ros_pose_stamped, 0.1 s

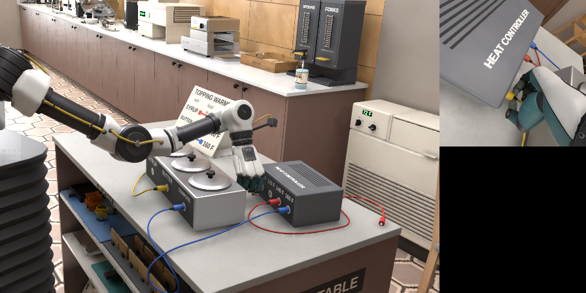R 527 -525 26, 14 16 -98, -47 -86 -21, 0, tips 17 36 106, 19 53 108, 7 45 62, -10 43 56, -22 42 51. Base. Camera -533 -1242 600, 74 58 -33, 63 -77 5
pose: {position: {x: 0.5266, y: -0.5254, z: 0.0262}, orientation: {x: -0.963, y: 0.248, z: -0.046, w: 0.096}}
gripper: {position: 0.0000}
thumb: {thumb_x: 0.0169, thumb_y: 0.0365, thumb_z: 0.1057}
index: {index_x: 0.0189, index_y: 0.0532, index_z: 0.1080}
middle: {middle_x: 0.0067, middle_y: 0.0448, middle_z: 0.0625}
ring: {ring_x: -0.0101, ring_y: 0.0431, ring_z: 0.0558}
little: {little_x: -0.0217, little_y: 0.0415, little_z: 0.0507}
base: {forward: 0.0000, left: 0.0000, turn_left: 0.000}

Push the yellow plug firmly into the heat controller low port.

pose: {position: {x: 0.5297, y: -0.5276, z: 0.0292}, orientation: {x: -0.963, y: 0.247, z: -0.048, w: 0.096}}
thumb: {thumb_x: 0.0185, thumb_y: 0.0396, thumb_z: 0.1046}
index: {index_x: 0.0201, index_y: 0.0489, index_z: 0.1054}
middle: {middle_x: 0.0067, middle_y: 0.0448, middle_z: 0.0624}
ring: {ring_x: -0.0102, ring_y: 0.0437, ring_z: 0.0555}
little: {little_x: -0.0213, little_y: 0.0415, little_z: 0.0507}
